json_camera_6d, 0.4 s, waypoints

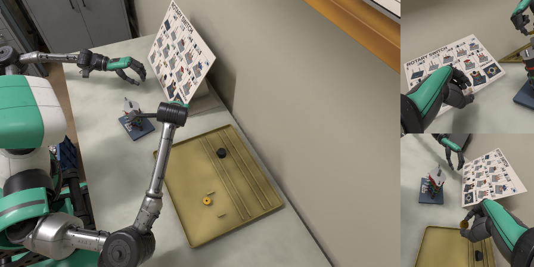R -92 -23 828, -2 56 83, -5 -83 56, 11, tips 15 28 125, 15 63 125, 7 44 66, -10 41 59, -21 41 53. L -252 -221 1039, 62 57 53, -78 47 42, 20, tips 15 -30 124, 21 -64 125, 4 -65 125, -12 -65 122, -27 -67 109. Base. Camera 806, 2 -58 -82
{"right": {"position": [-0.092, -0.023, 0.828], "rotation": [-0.999, 0.026, -0.045, -0.047, -0.827, 0.560], "gripper": 0.011, "thumb": [0.015, 0.028, 0.125], "index": [0.015, 0.063, 0.125], "middle": [0.007, 0.044, 0.066], "ring": [-0.010, 0.041, 0.059], "little": [-0.021, 0.041, 0.053]}, "left": {"position": [-0.252, -0.221, 1.039], "rotation": [0.009, 0.676, -0.737, -0.781, 0.465, 0.417], "gripper": 0.020, "thumb": [0.015, -0.030, 0.124], "index": [0.021, -0.064, 0.125], "middle": [0.004, -0.065, 0.125], "ring": [-0.012, -0.065, 0.122], "little": [-0.027, -0.067, 0.109]}, "base": [0.000, 0.000, 0.000]}

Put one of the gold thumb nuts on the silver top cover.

{"right": {"position": [-0.213, -0.116, 0.859], "rotation": [-0.986, 0.123, -0.115, -0.167, -0.816, 0.553], "gripper": 0.000, "thumb": [0.015, 0.035, 0.123], "index": [0.016, 0.057, 0.124], "middle": [0.007, 0.044, 0.066], "ring": [-0.010, 0.041, 0.058], "little": [-0.021, 0.040, 0.053]}, "left": {"position": [-0.252, -0.221, 1.038], "rotation": [0.009, 0.677, -0.736, -0.780, 0.465, 0.418], "gripper": 0.020, "thumb": [0.015, -0.029, 0.124], "index": [0.021, -0.064, 0.125], "middle": [0.004, -0.064, 0.125], "ring": [-0.012, -0.065, 0.122], "little": [-0.027, -0.067, 0.109]}, "base": [0.000, 0.000, 0.000]}
